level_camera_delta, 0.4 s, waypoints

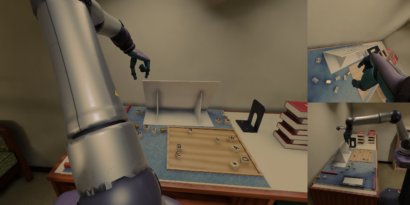R -64 221 741, 0 100 -6, 88 3 48, 26, tips 15 18 124, 15 76 125, 6 43 74, -10 40 67, -22 39 60. Base. Camera 544, 0 44 90, 100 1 0

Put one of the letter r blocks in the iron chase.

R495551486501497500499t500500500i500500500m499500500r500500500l501500500 B500500500
